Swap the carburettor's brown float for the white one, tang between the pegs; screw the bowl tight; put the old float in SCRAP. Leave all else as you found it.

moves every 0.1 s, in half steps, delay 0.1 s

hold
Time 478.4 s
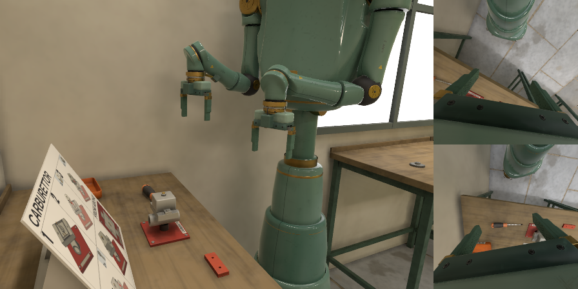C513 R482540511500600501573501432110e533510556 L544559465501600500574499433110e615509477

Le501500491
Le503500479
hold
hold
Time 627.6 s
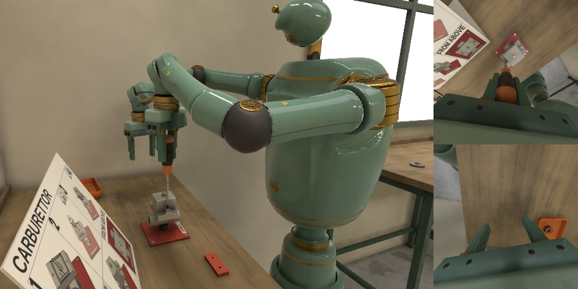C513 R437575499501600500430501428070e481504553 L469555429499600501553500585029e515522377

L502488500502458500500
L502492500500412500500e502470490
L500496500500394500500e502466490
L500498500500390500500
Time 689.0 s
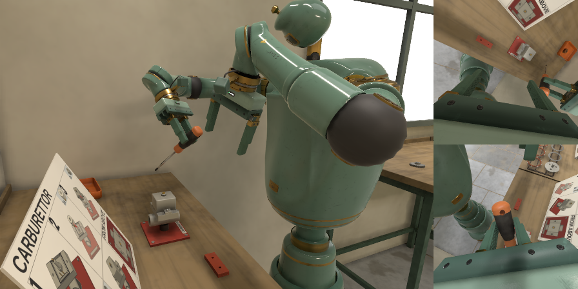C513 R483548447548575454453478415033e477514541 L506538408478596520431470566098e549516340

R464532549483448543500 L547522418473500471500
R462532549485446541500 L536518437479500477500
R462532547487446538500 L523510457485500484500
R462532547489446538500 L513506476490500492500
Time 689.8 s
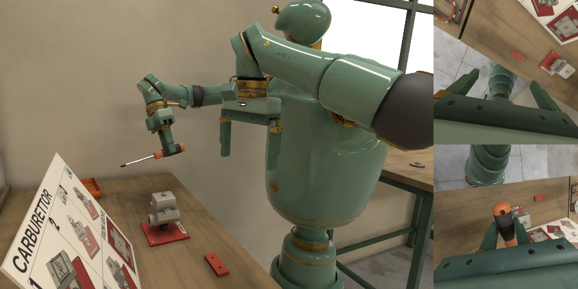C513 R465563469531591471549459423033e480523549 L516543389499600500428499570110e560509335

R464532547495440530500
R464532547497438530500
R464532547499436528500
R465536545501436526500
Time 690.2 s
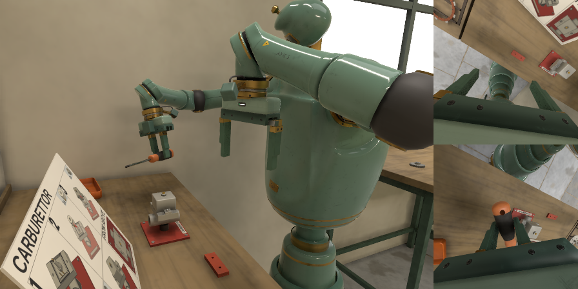C513 R457570479521596480586472458033e481528552 L516543389499600500428499570110e560509335

R467540541501436526500
R469542539503436524500
R471544539505436522500
R473546537507436520500
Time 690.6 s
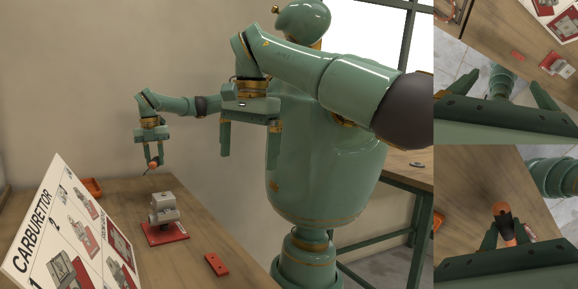C513 R449579488511599490599490505033e484534553 L516543389499600500428499570110e560509335

R473550535509438518500e516542499
R475554529507446516500
R483558523506458512500
R488558514504472508500
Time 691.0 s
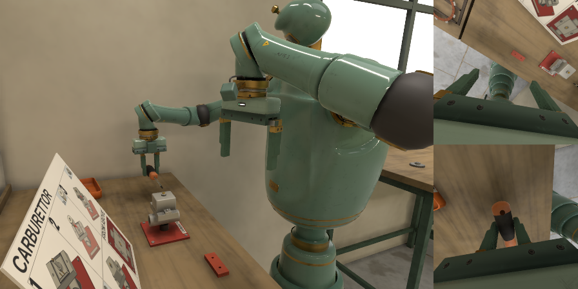C513 R443591496502600498588500547033e487543553 L516543389499600500428499570110e560509335

R494552506502486504500
R498542502500494502500
R500530500
R502516498
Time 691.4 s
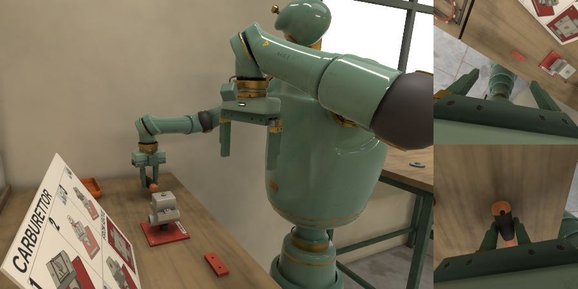C513 R442602497499600500583501556033e490549552 L516543389499600500428499570110e560509335

hold
R502500500
hold
hold
R500504500
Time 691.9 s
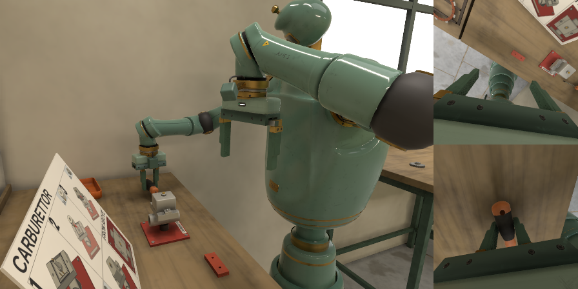C513 R442604497499600500583501556033e490550552 L516543389499600500428499570110e560509335

R500510500
R500516500
R500520500
R500520500
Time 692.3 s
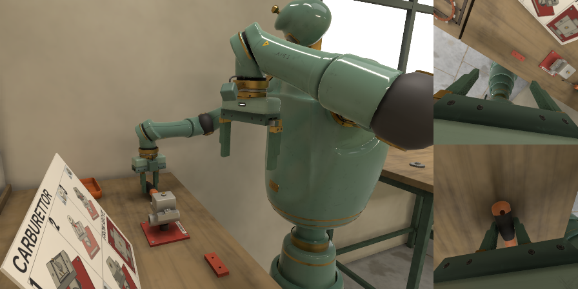C513 R442607497499600500583501556033e491551552 L516543389499600500428500570110e560509335

R500516500
R502510500
R502504500
hold
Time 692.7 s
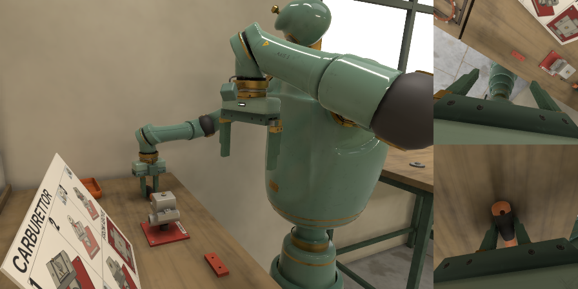C513 R442610497499600500583501556033e491553551 L516543389499600500428500570110e560509335

R500500500500500500537
hold
hold
hold
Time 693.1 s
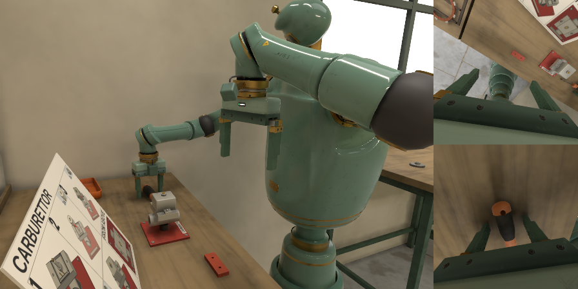C513 R442610497499600500583501556070e491553551 L516543389499600500428500570110e560509335

hold
hold
R502490500
R502478500
R502462500
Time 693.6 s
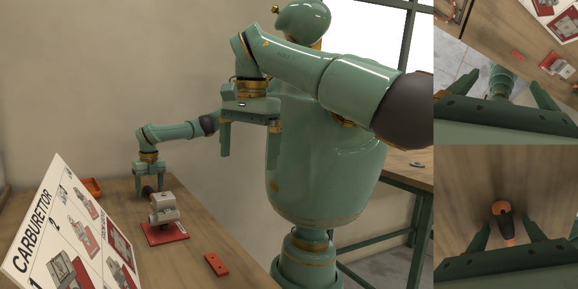C513 R442609497499600500583501556070e491553551 L516543389499600500428500570110e560509335

R502450498496502498500
R500442492488508498500
R500444486480512497497
R497452478472518493507
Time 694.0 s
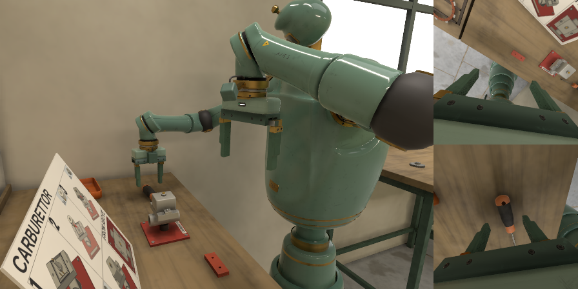C513 R442597496499600493585504552070e490548554 L516543389499600500428499570110e560509335

R497460470466522489505
R497466468462524487500
R497468468457524485500
R497466468457524483500e514518508
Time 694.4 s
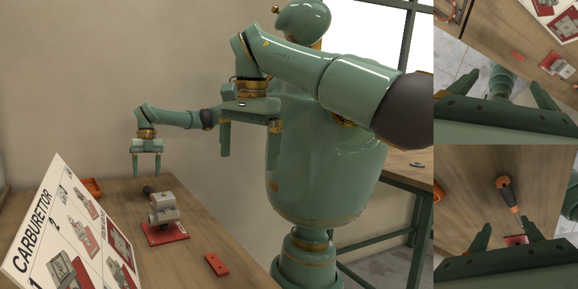C513 R441589489504594467593508535065e490547557 L516543389499600500428499570110e560509335

R495464468459524481496
R495464466459522479500
R497464468459522479500
R497464470459520477500
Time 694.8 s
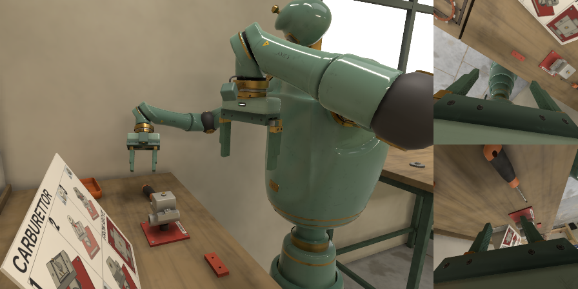C513 R440581482508578438599502516061e493550558 L516543389499600500428499570110e560509335

R495462472459518475496
R497460470461516473500
R497462470461516471500
R495462470459514471500
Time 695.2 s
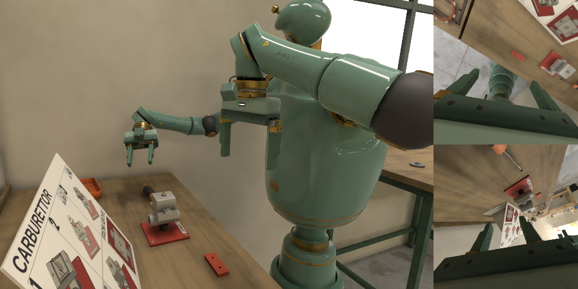C513 R439572475511554416599486504057e495554557 L516543389499600500428499570110e560509335

R497460472461510471495
R497460474461508469500
R495460474461508469500
R495466478465506473500
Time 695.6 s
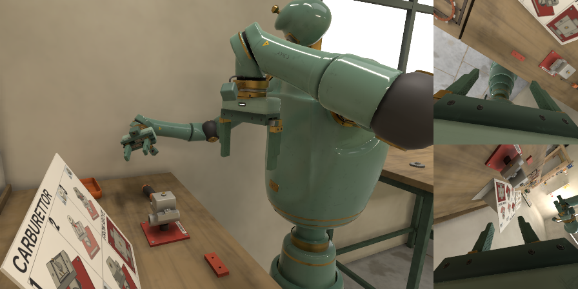C513 R438563469513523404593464504052e496559553 L516543389499600500428499570110e560509335

R497472482471502477500
R500480488479502485500
R500486492488502490503
hold
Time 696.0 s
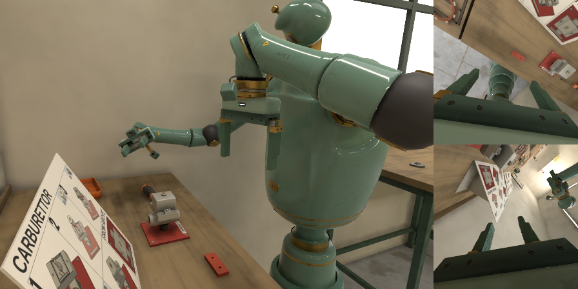C513 R437558465513502401587452510052e497562548 L516543389499600500428500570110e560509335

R500498500498500500495
hold
hold
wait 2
B501500501
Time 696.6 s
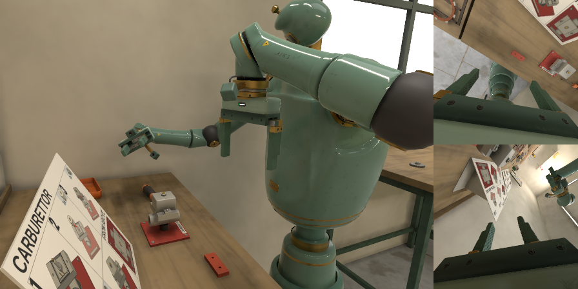C513 R437557465512501401587451511050e497563547 L516543389499600500428499570110e560509335

B504500505
B509501510
B513501515
B517501519
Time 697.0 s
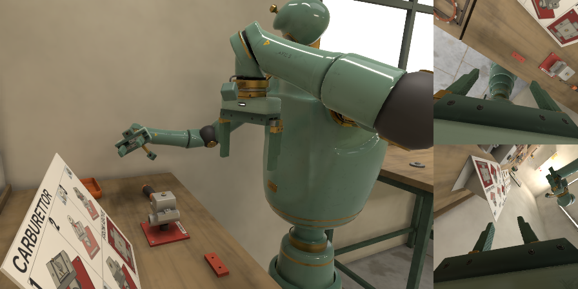C513 R435557461515500401586451513050e494563545 L516543387499600499427499568110e560509334

B520501523
R500498500 B523501526
B525502528
B525502528
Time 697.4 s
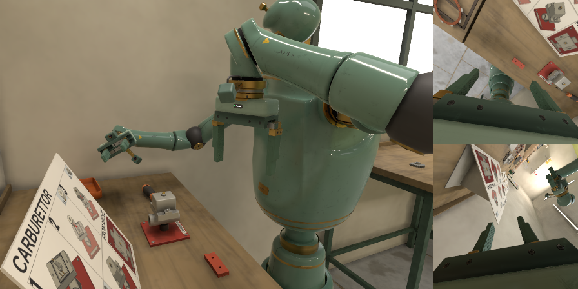C513 R427557447522501402585451519050e481563536 L513543379499600499422499562110e561509330

B524501528
B524501527
B522502525
B519502521
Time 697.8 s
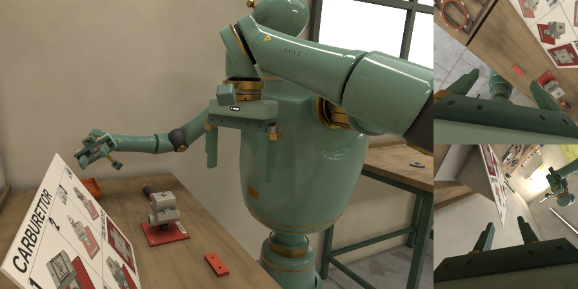C513 R419557430530501405583451526050e465563523 L511543370499600499417499556110e563509325

B515501517
L504498503 B511500513
B507500508
hold
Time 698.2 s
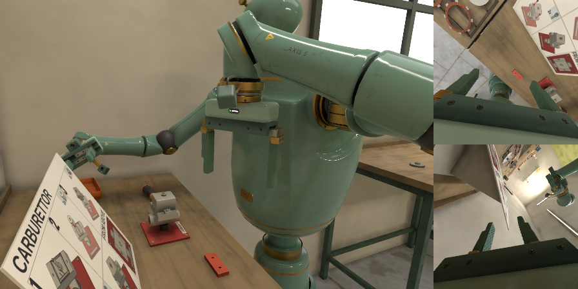C513 R415557420535501406582451530050e456563514 L510543365499600499414499552110e565509322

hold
hold
hold
R500500500
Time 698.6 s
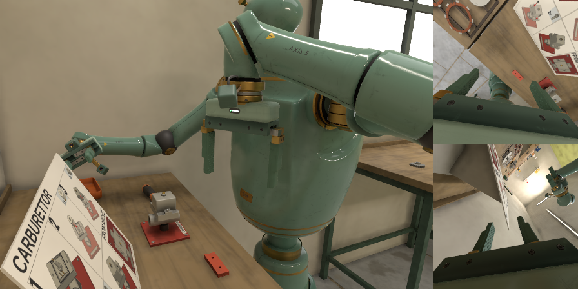C513 R415557420535501406582451530050e455563513 L510543364499600499414499551110e565509321

hold
hold
R504500493
R506500481
R513500466
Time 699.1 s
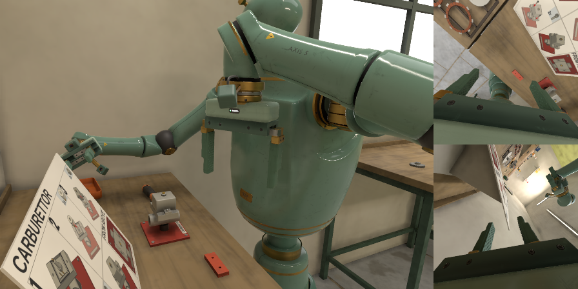C513 R416558418535501406582451530050e456563512 L510543364499600499414500551110e565509322

R517502455
R518502453
R517502455
R516500460
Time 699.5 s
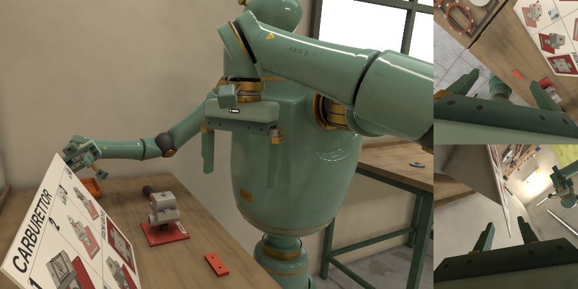C513 R419558410535501406582451530050e456564507 L510543364499600499414500551110e565509322

R513500468
R512500472
R511498476
R508498481
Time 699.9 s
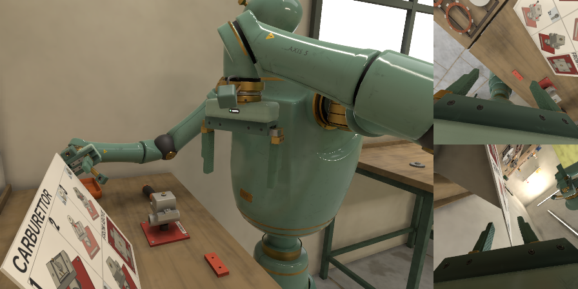C513 R422558402535500406582451530050e457565502 L510543364499600499414500551110e565509322

R506500489
hold
hold
hold
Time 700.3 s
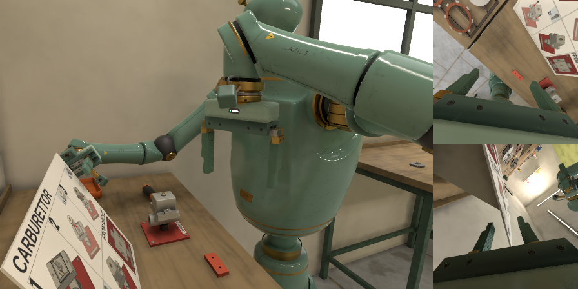C513 R423558399535501406582451530050e457565500 L510543364499600499414500551110e565509322

R500498500500500500496
hold
R502500500500500500496
R502500500
R500498500500500500496
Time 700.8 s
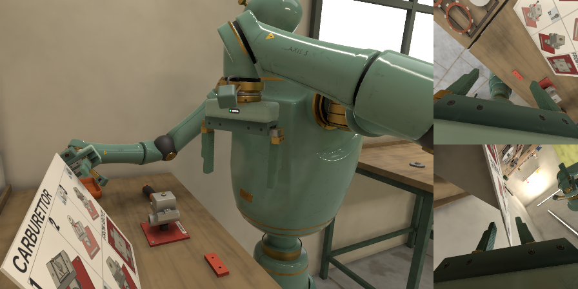C513 R423558399535501406582451530042e457565500 L510543364499600499414499551110e565509322

hold
R502500500500500500496
hold
R500498502500500500496
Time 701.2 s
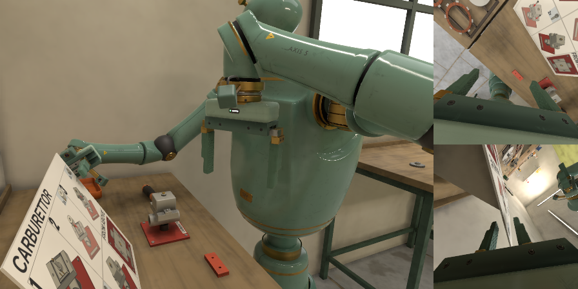C513 R423558399535501406582451530034e457565500 L510543364499600499414500551110e565509322

R500498502
R500500500500500500496
hold
R502498500500500500496
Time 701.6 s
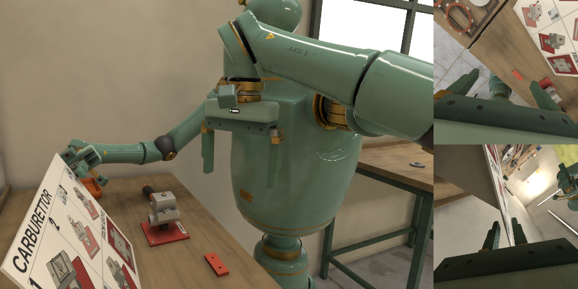C513 R423558399535501406582451530026e457565500 L510543364499600499414499551110e565509322

hold
R500500502500500500496
R500500500
R502498500500500500496
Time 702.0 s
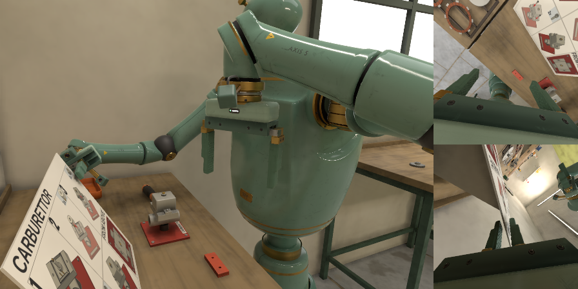C513 R423558399535501406582451530018e457565500 L510543364499600499414499551110e565509322

R502498500
R500498500500500500496
R500498500
R502500500500500500497
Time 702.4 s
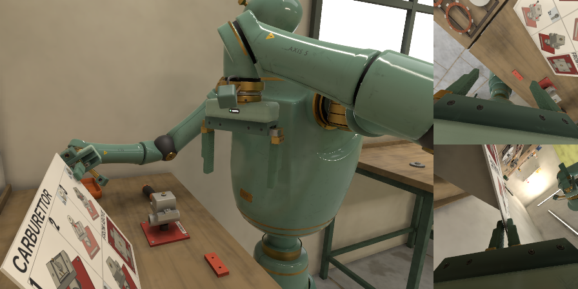C513 R423558399535501406582451530009e457565500 L510543364499600499414499551110e565509322

hold
R500500500500500500497
hold
hold
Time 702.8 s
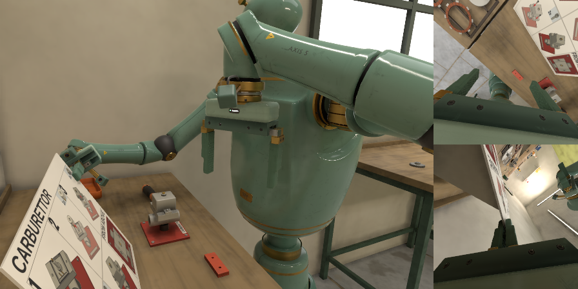C513 R423558399535500406581451531003e457565500 L510543364499600499414499551110e565509322

R500500500502502500505
hold
hold
hold
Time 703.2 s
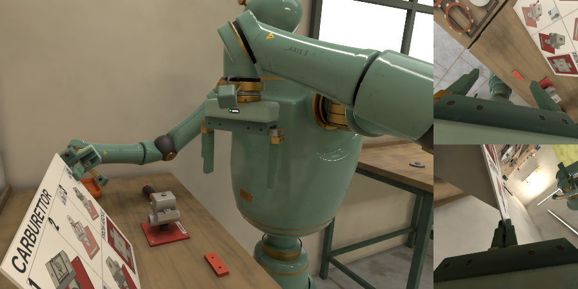C513 R423558399535500406581450531003e457565500 L510543364499600499414499551110e565509322

hold
R497500504
R495502507
R491500513500500502500
R489500516
R483500523
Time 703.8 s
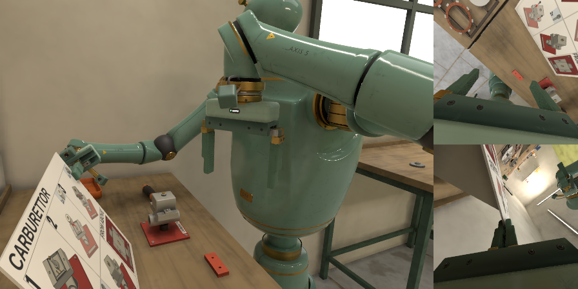C513 R422558401535500406581450531003e457564500 L510543364499600499414499551110e565509322

R480500527502498500500
R480500529
R478500530
R477500532502500502500
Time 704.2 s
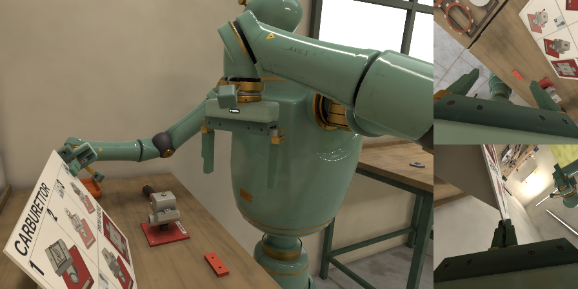C513 R417558407537500407581450532003e455563502 L510543364499600499414499551110e565509322

R479500533502498502500
R480500531e494492501
R478500528e496494499
R480500529502500500500e494494499
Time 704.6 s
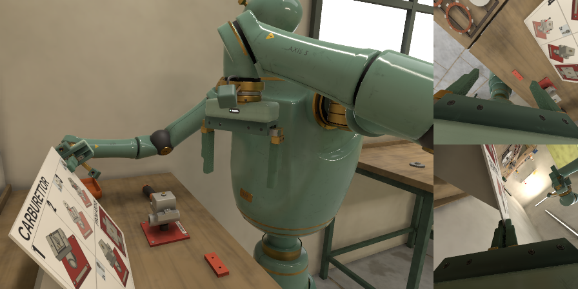C513 R413558413538500408580450533003e453561503 L510543364499600499414499551110e565509322

R480500529e495494497
R483498523500498502500e495494495
R488498518e495496495
R491498513e499498496
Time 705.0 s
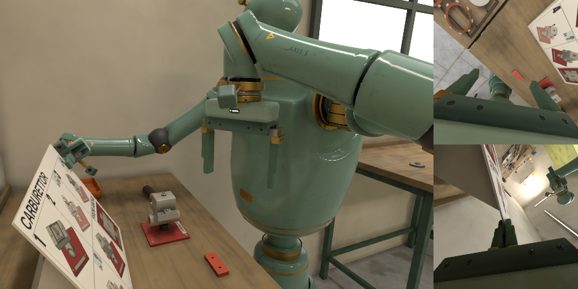C513 R409558419539501408580450534003e452559502 L510543364499600499414499551110e565509322

R495500507e501500494
hold
hold
hold
R500500500500500500540
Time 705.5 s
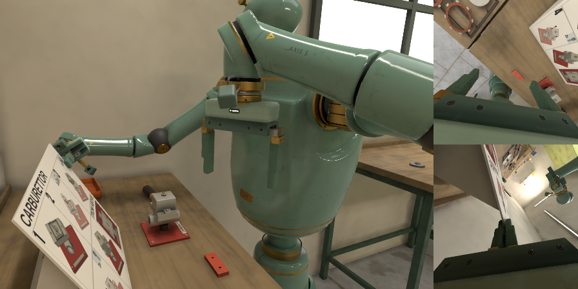C513 R408558420539501408580451534003e452559501 L510543364499600499414499551110e565509322

R500500500500500500540
R500498500500500502531
hold
R499498504
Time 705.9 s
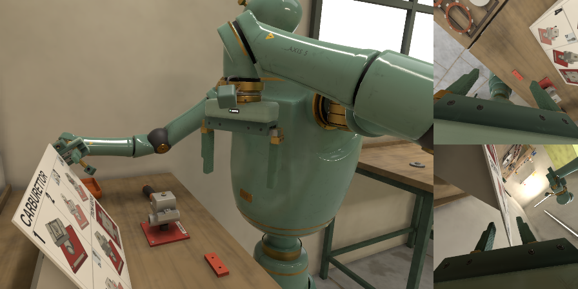C513 R408558420539501408580451534045e452559501 L510543364499600499414500551110e565509322

R498498510
R494498519
R488500528
R486498538e498496508
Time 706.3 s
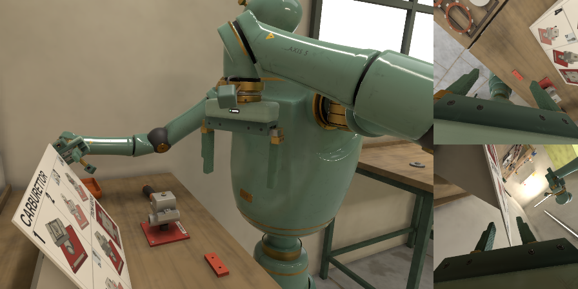C513 R406558423539501408580451534045e452558503 L510543364499600499414499551110e565509322

R486496548e500500512
R498492551500500498510e504506529
R513484549
R529476551500500500521
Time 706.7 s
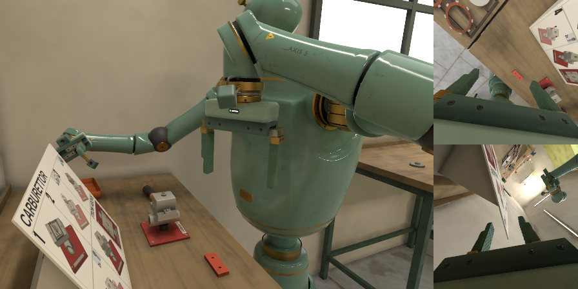C513 R405557434539501408580450533055e452559507 L510543364499600499414499551110e565509321

R547468550
R562464547500498500519
R568462546
R565462544498498500517
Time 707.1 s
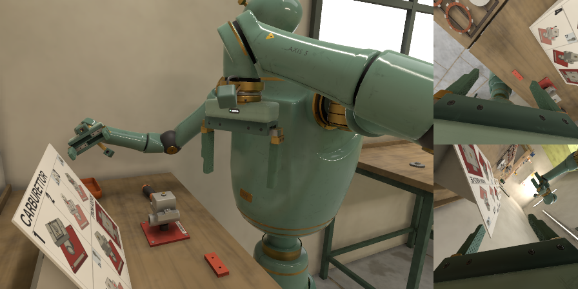C513 R416550444539502408580450533093e459565521 L510543364499600499414499551110e565509322

R556468538
R541476529
R529484518
R516490509
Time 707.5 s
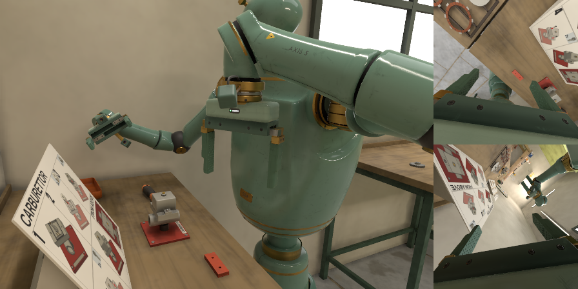C513 R426544452539501408580450533110e466567533 L510543364499600499414499551110e565509322

hold
R502498502
hold
hold
